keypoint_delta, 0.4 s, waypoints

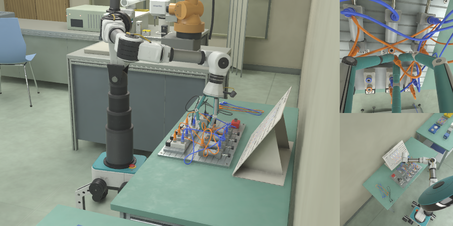R 172 687 1627, -15 98 -12, -66 -19 -72, 10, tips 0 -12 199, 10 6 199, -10 6 199. Base. Camera 787, 1 36 93, 100 -3 0

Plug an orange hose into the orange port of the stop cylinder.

R500504500493499492507503506t500501500i495497498m505497498 B500500500
